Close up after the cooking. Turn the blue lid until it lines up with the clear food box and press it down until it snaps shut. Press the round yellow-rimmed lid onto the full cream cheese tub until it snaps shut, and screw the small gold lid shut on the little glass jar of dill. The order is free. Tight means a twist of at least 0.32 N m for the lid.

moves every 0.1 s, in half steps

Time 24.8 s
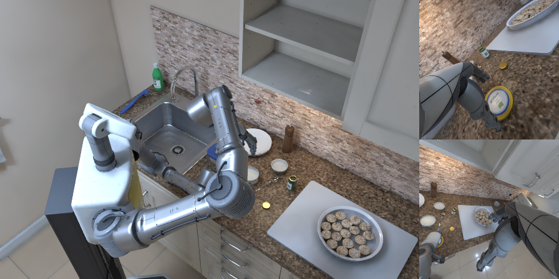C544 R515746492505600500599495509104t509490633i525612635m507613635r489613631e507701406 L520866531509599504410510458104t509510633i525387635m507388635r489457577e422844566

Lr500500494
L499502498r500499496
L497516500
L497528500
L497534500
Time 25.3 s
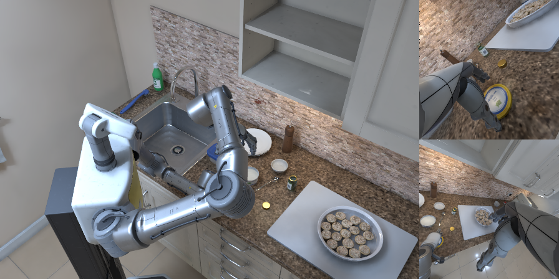C544 R516746492505600500599495509104t509490633i525612635m507613635r489613631e507701406 L520870531509599504410510458104t509510633i525387635m507388635r489457572e421844566

L499532498
L499526498
L499518498
L501508502
L504502502498500501500
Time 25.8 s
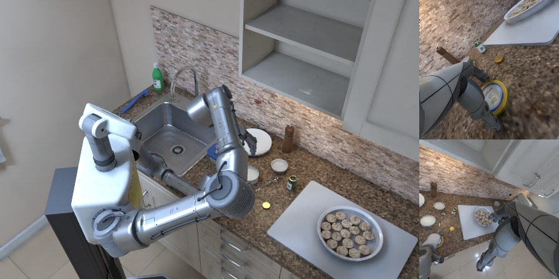C544 R515746492505600500599495509104t509490633i525612635m507613635r489613631e507701406 L520876531509600504410510458104t509511633i525387635m507388635r489457572e419845565

L504502502498500504500
L503502500496500508500
L500504500496500508500t500498501
L499502498497500507500
L499500498e512496506
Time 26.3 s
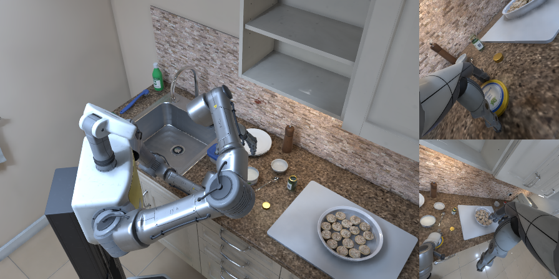C544 R516746492505600500599495509104t509490633i525612635m507613635r489613631e507701406 L521877531503600501410503457104t509511633i525387635m507388635r489457572e422844565

Lt500498500
hold
Lt500498501i500504501m500503501
Lt501496501i500507501m500506501
Lt501493501i500509501m500509501
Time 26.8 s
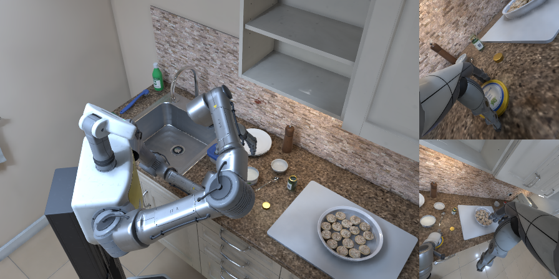C544 R515746492505600500599495509104t509490633i525612635m507613635r489613631e507701406 L521877532503600501410503457101t509508633i525394636m507389635r489457572e422844566

Lt502490501i500510500m500512501
Lt500497501i501500500m500512500
Lt499501500i500500501m500499500
Lt499494502i499503501m500500501r500499498
Lt500486503i499506501m500503501r500500497
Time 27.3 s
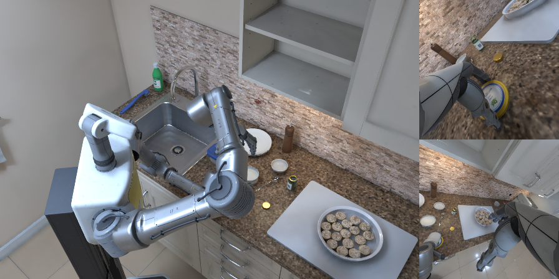C544 R515746492505600500599495509104t509490633i525612635m507613635r489613631e507701406 L521877532503600501410503457096t509507634i525396636m507394635r489456570e422844566

L497496500t500485503r500500497
L497490500t500487503i500506501m500505500r500500497
L500474500t499488502r500500497
L501458502t499489502i499508501m500506500r500500497
L503438510t499489502r500500497
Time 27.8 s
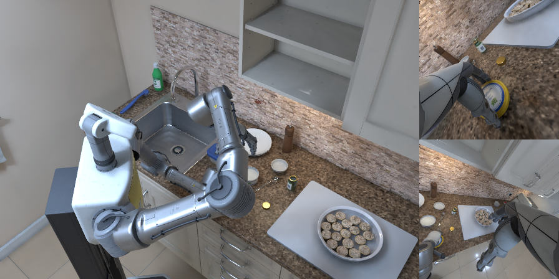C544 R516746492505600500599495509104t509490633i525612635m507613635r489613631e507701406 L521871532503600501410503457094t509505634i526396636m507394636r489456565e424844567

L507420520t499489502i499507501r500499497
L517428542502500499500t499488502r500499497e530476532
L526452565504500495500t499487502i500507500m500506500r500499497e517472544
L534478579504500492500t499487502r500499498e503474545
L538496584505500489500t499487502r500499499e496476542
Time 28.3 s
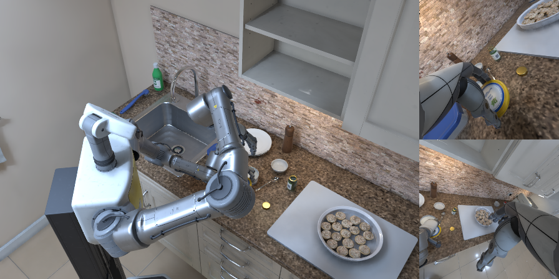C544 R516746492505600500599495509104t509490633i525612635m507613635r489613631e507701406 L528858548507600503410507458094t509506634i526397635m507395635r489455561e428838575

L536504585506500488500t499487502i499507501r500498499
L535506583506500488500t499487502
L530504572505500489500t499487502
L523502557504500492500t499488502i499508501
L513500535503500493500t499488502
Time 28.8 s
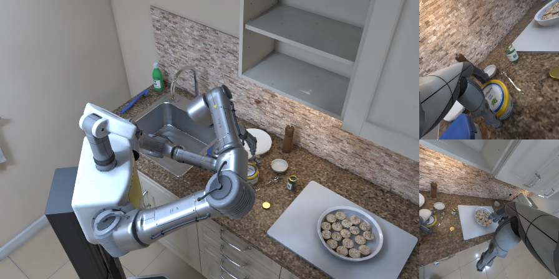C544 R515746492505600500599495509104t509490633i525612635m507613635r489613631e507701406 L537860567515599507410516458094t509505634i526397635m507395635r489453560e426833584

L504500512t499488502
Lt499488502
Lt499488502
Lt499488502
Lt499488502
L497502500t499481503i499511502m500509500
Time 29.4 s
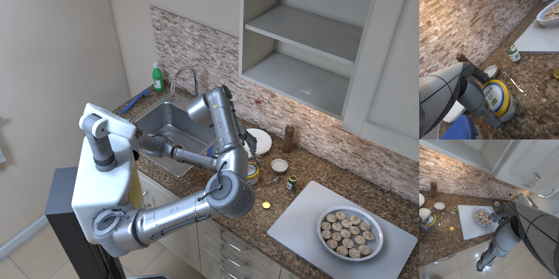C544 R515746492505600500599495509104t509490633i525612635m507613635r489613631e507701406 L537860568516599507411517458094t509506634i526397635m507395635r489453560e425833584

L498512501t499471503i499516502m500514500
L498520501t499470502i499516501
L499520498t499470502i498517500m500514499
L498514497t499470502
L498508497t499470502i498516501
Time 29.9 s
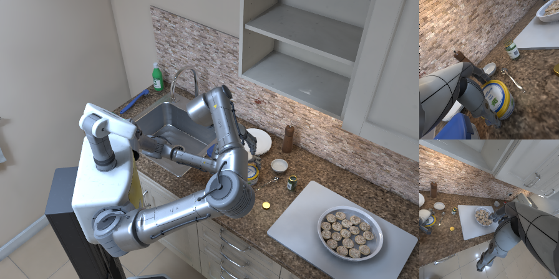C544 R515746492505600500599495509104t509490633i525612635m507613635r489613631e507701406 L537865569516599507411517458092t509505634i526398636m507396635r489453560e424834583

L500504497t499469502
L502500499t499469502m500513500
L503498500t499470502e511494505
L504498499t499470502
L504500499500500503500t499470502i498517501
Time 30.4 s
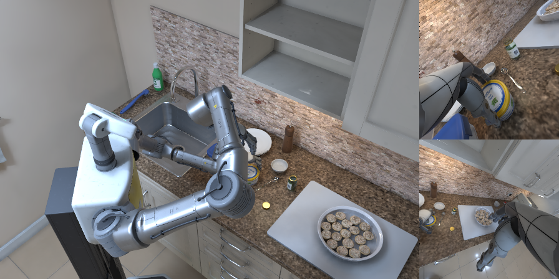C544 R516746492505600500599495509104t509490633i525612635m507613635r489613631e507701406 L538865569516598507411517458092t509505634i526397636m507396635r489453560e425833583

L504502499497500510500t499470502
L504504502493500515500t499470502
L503506500493500517500t499470502
L503508500493500515500t499470502
L499516498t499470502
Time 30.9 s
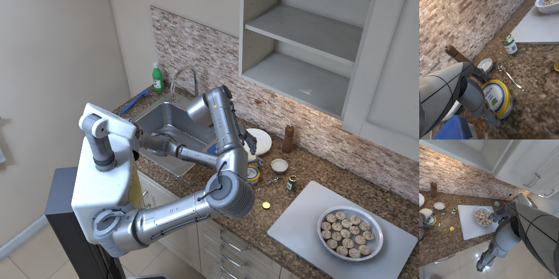C544 R515746492505600500599495509104t509490633i525612635m507613635r489613631e507701406 L539867569504600502409504458092t509505634i526398636m507396635r489453560e431831584

L496524498t499470502
L494532499t499470502
L494534499t500468502i499515501m500514499
L496532498t500468503
Lt500468503m500514500
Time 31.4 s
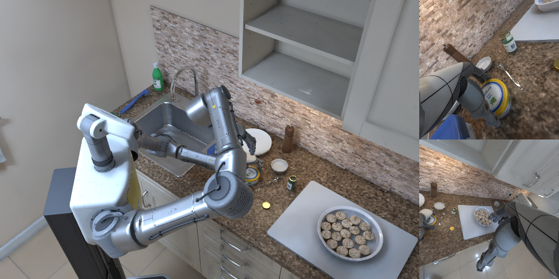C544 R515746491505600500599495509104t509490633i525612635m507613635r489613631e507702406 L539869569504600502409505458093t509506634i526397635m507396634r489453560e431832583

Lt500468502
Lt501467503
Lt501467503
L496524498t500468502
L496518498t501467502
L496506498t501468502
L499494498t500468502
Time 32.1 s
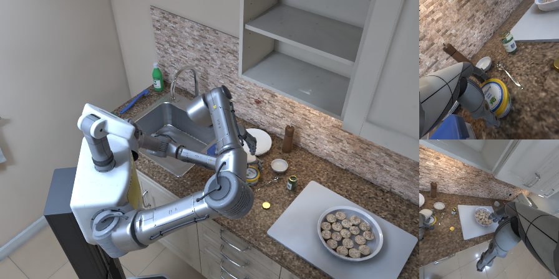C544 R515746492505600500599495509104t509490633i525612635m507613635r489613631e507702406 L539869569504600502409504458092t509505634i526397635m507396635r489453560e430832583

L499484498t500469502
L498480497t500469502m500515500
L495482496t500469502
Lt500469502
L496494498t500469502
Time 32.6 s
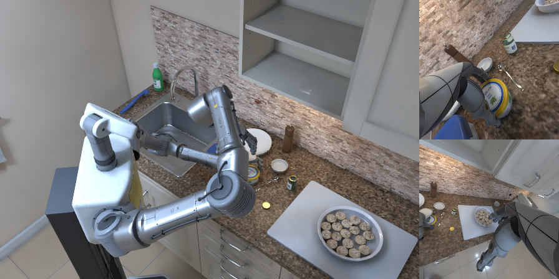C544 R516746492505600500599495509104t509490633i525612635m507613635r489613631e507701406 L539867569503600501409503458092t510505634i527397635m507396635r489453560e431831584

Lt500469502
Lt500469502
Lt500469502
L499504498t500469502
L498512497t500469502
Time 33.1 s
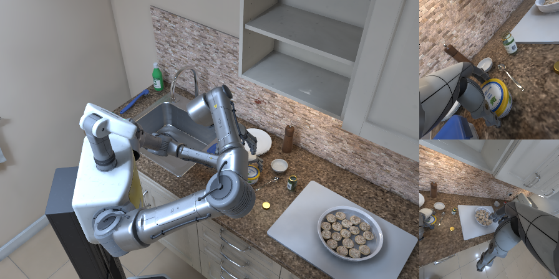C544 R516746492505600500599495509104t509490633i525612635m507613635r489613631e507701406 L539867570503600501409503458092t510505634i527397635m507396635r489453560e431831584

L496512498t500469502
L496506498500500500500t500475503i498513501m500512500
Lt500491502i499505501m500505500
L499502498t500501500i500499500m499500500
Lm500499500
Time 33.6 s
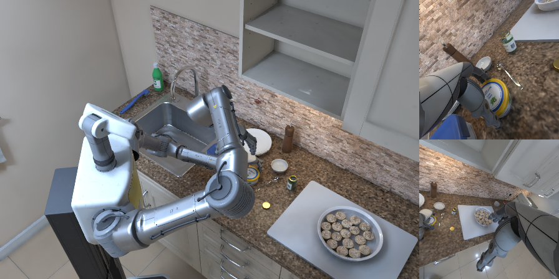C544 R515746492505600500599495509104t509490633i525612635m507613635r489613631e507701406 L539869569503600501409504458095t509506634i527396635m507395635r489453560e430832583

Li500499500
Lt500499500i500499500m500499500
Li500498500m500497500
Lt500501500i499496500m500494500r500501503
Li499494500m500494500r500501505
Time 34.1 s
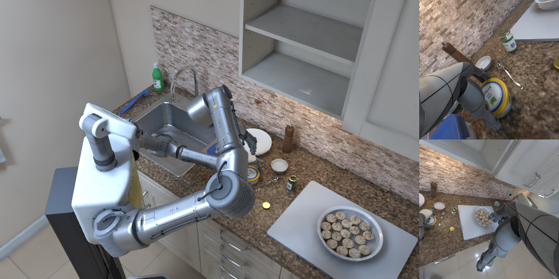C544 R515746492505600500599495509104t509490633i525612635m507613635r489613631e507701406 L539869570503600501410503458103t509510633i526391635m507389635r489454562e430832583

Lt500501500r500501506
Lr500501506
Lr500502505
R498500497 Lr500502504
R501516492506500501500 L498486497
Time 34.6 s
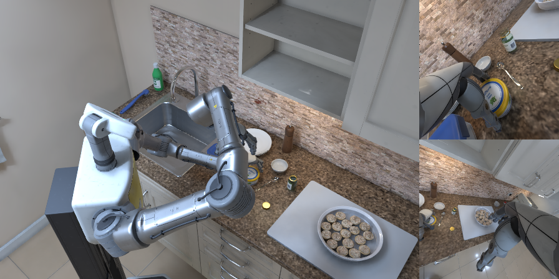C544 R516746492505600500599495509104t509490633i525612635m507613635r489613631e507701406 L539869569503600501409503458104t509510633i526388635m507387635r489457571e430832583

R505538487511498502500t500501500i500499500m500499500r500499500 L498470497e511488512
R513564483518496504500t500505501i500498501 L500452497
R517584483523494505500t500501500i500499500m500498500r500498500 L505440497t500497500i500502500m500502500
R520594480526494506500r500499500 L518440487t500496501
R522598482528496505500t500499500i500499500m500498500r500499500 L531446478501502502500t500489502i499504501m500506501r500500499
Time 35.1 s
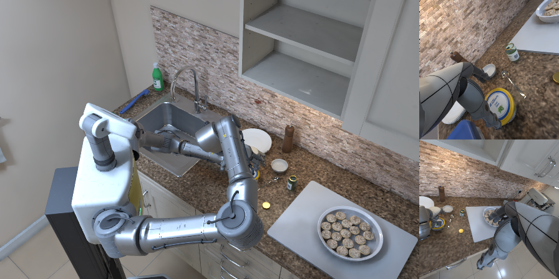C544 R520764489501599517599497513102t509492633i525610635m507611635r489611631e513717393 L541857569503600501410503458102t509507634i526390635m507389635r489457571e435828586

R523598484528496505500m500499500 L545462470500504503500t500497500i500503500m500503500r500500501
R521596485526494506500t500501500i500499500m500499500r500499500 L558472464498504501500t501496499i500506500m500505500r500500501
R520596483526494506500t500501500m500499500r500499500 L564474462500504500500i500507500m500504500
R519598479528496505500t500501500i500499500r500499500 L564474462500506500500t501497500m500506500
R519600479528496505500t500501500m500499500r500498500 L565476461500506500500t501494500i500505500m500508500
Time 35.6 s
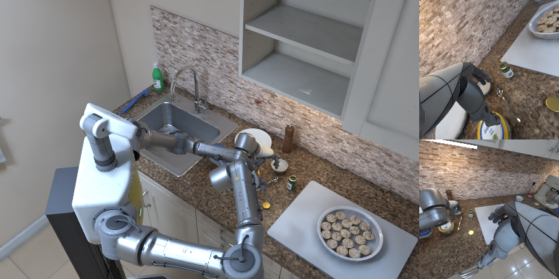C544 R526791486494592540599499517100t509493634i525609635m507609635r489610631e514742376 L557850560501600501408502461086t510500634i525399636m506396635r489457572e452825580

R519600479526494506500t500502500i500499500m500499500 L567476462500504500500t501493501i500505500m500509500
R520602480526494506500t500504501i500498501m500499500 L567478467500504500500t501491500i500507500m500510500e571470469
R524602483528496505500t500501500i500499500m500499500r500499500 L568482468500504500500t502490500i500508500m500510500e568468468
R524602483528496505500t500502500i500498500r500499500 L576490480499504498500t501491500i500510500m500505500e567466462
R524600483528496505500t500509501i500495501m500497500r500498500 L580500492t501497500i500504500m500505500e566466458
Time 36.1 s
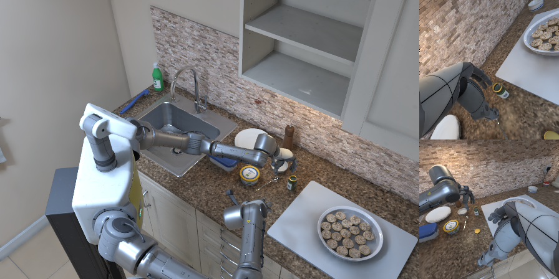C544 R533821482486577562597499523093t510497634i525606636m506608635r489608631e508768362 L579845551500600500406500465058t513486634i525412636m506411635r489457572e471817571

R523600484528496505500t500500499i500499500m500498500 L570506502t500497500i500504500e556468465
R521604485528496505500t500505500i500497500m500498500r500498500 L553510509t500494499i500503499m500505499r500500499
R520602486528496505500t499496499i500503499 L527504510t500501500i500501500m500501500
R520600486525496504500t500498500 L506500505t500501500
R515580490522498504500i500502500
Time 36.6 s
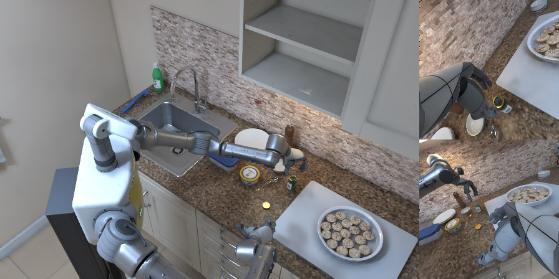C544 R538848479479559578596498528091t510498634i525606635m506605635r489606631e502782360 L589847553501600500406501465054t513484634i525414636m506415635r489457571e479812566

R513558493517500503500t500499500 Li500501500r500500501
R507532495i500498500m500499500
hold
R497500500
R496498501500500500500
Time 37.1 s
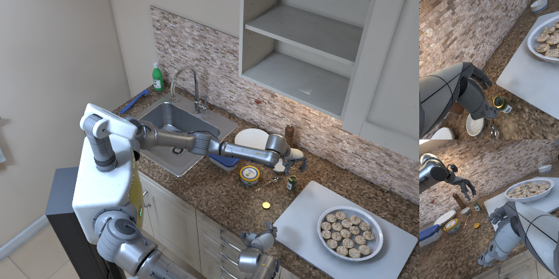C544 R540854478478555581596498528090t510498634i525604636m506605635r489606631e504783363 L589847553501600500406501465054t513484634i525415636m506414635r489457572e479812566

L497498500
R498498501
L497500500t500499500i500502500m500501500
L497514500t500498500i500501500
L497528502t500492499i500504499m500504499r500500498
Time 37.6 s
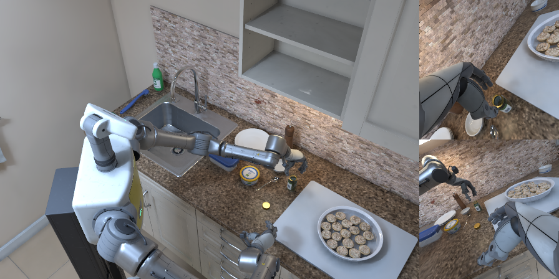C544 R540854478478555581596498528090t510498634i525604636m506605635r489606631e505783364 L589850553501600500406501465051t513483634i525416636m506415635r489457572e479812566

L495534503t500498500i500502500m500502500r500500499
L495534503t500497500i500503500m500502500
L496528501t500502500i500499500r500500501
L497520500t500501500i500499500
L497510500
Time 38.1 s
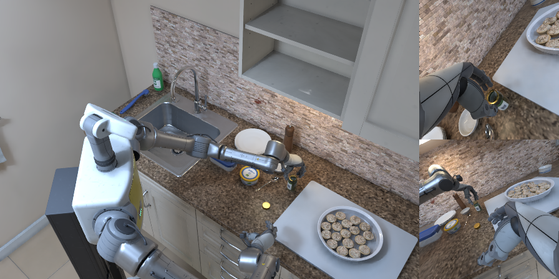C544 R540854478478555581596498528090t510498634i525604636m506605635r489606631e504783363 L588857553501600500406501465047t513481634i525417635m506418635r489457571e477815564

hold
hold
Lt500499500i500501500m500501500
Lt501496500i500505500m500504500
Lt501492500i500508500m500508500
Lt502490501i500510500m500510500
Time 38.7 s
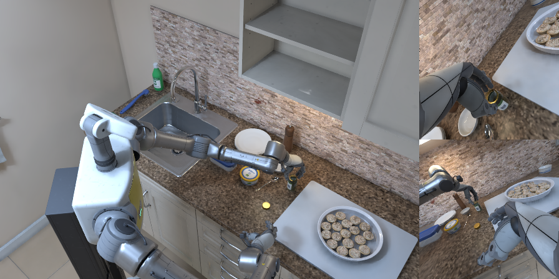C544 R540854478478555581596498528090t510498634i525604636m506605635r489606631e504783364 L588858553501600500406501465035t514475634i525424635m506424635r489457571e477815564

Lt501491501i500510500m500510500
Lt501496500i500505500m500505500
Li500501499m500501499
Lt501489497i499503499m500504498r500500498
Lt502481495i499507498m500508497r500500497
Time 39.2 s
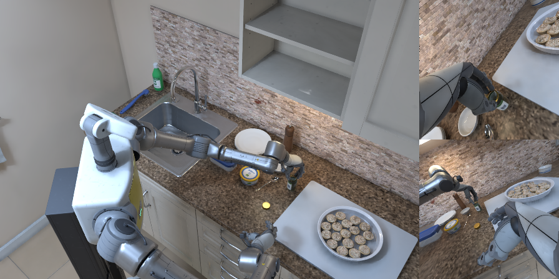C544 R540854478478555581596498528090t510498634i525604636m506605635r489606631e504783364 L588858553501600500406501465025t515470634i525429635m506429635r489457570e477815564

Lt501485496m500507498r500500497
Lt501486496i499508498m500508497r500500497
Lt501487496r500500497
Lt501487496r500500497
Lt501486496r500499497
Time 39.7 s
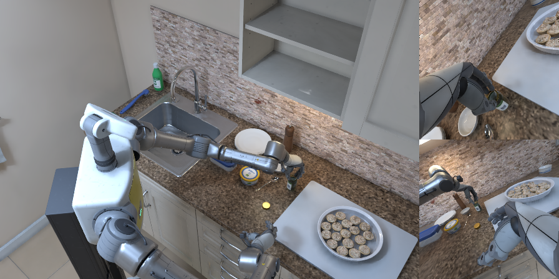C544 R540854478478555581596498528090t510498634i525604636m506605635r489606631e504783363 L588858553501600500406501465024t515469634i526430635m507429635r489457566e477815564

Lt501486496r500499497
Lt501486496r500499497
Lt501486496r500499497
Lt501486496
L496496501t501486496r500499499
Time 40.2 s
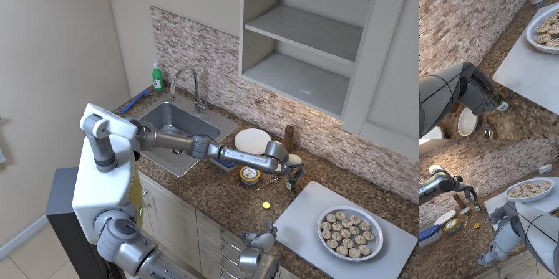C544 R540854478478555581596498528090t510498634i525604636m506605635r489606631e504783363 L588858553501600500406501465024t515469634i526430635m507429635r489455561e477815564

Lt501486496r500499499
Lt501486496
L497496500t501486496
Lt501486496
L499492498t501486496
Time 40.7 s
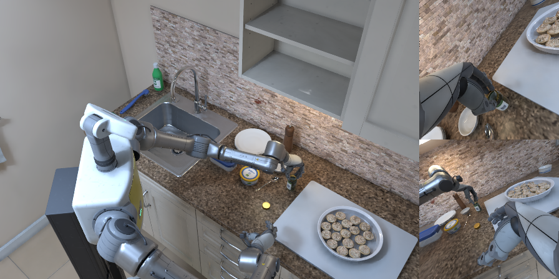C544 R540854478478555581596498528090t510498634i525604636m506605635r489606631e504783363 L588858554501600500406501465024t515469634i526430635m507429635r489454560e477815564

L499484498t500486496
L493468493t500486496
L481448484t500486496
L464442470500504500500t501485496m500508497
L442454453501508502500t501483496i499509498m500509497
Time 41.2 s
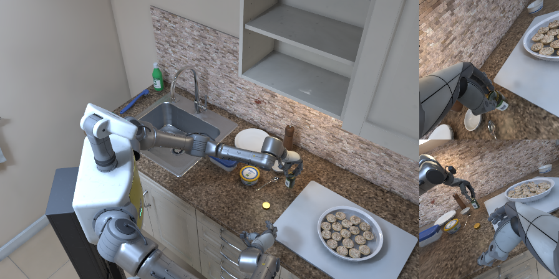C544 R540854478478555581596498528090t510498634i525604636m506605635r489606631e504783364 L583847549502600500406502467023t515469634i526430635m507429635r489454560e476815566

L425474440500510503500t501481494i499510497m500510496
L419488435500514503500t501480494m500511496e464526511
R497502502 L417498436500516503500t501480494e463528510
R495510506 L416502437500514503500t501480494e462528505
R492520513 L417502436498514501500t501480494
